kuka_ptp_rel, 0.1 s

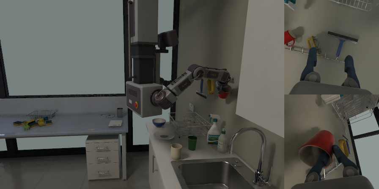R joints 139 14 0 65 -37 -37 -31, 582 -179 1400, 53 54 -65, -76 65 -9, 3. L joints 147 -3 -39 114 -69 21 -34, 494 248 1358, 85 -40 -34, 42 91 0, 72. Torso joints 708. Base. Camera -522 -1096 1628, 42 89 -20, 90 -43 0

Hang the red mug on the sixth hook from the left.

R: PTP_REL {A1 -1.08, A2 1.27, A3 0.64, A4 0.66, A5 -1.22, A6 2.39, A7 -1.16}
R: GRIP(0.0)
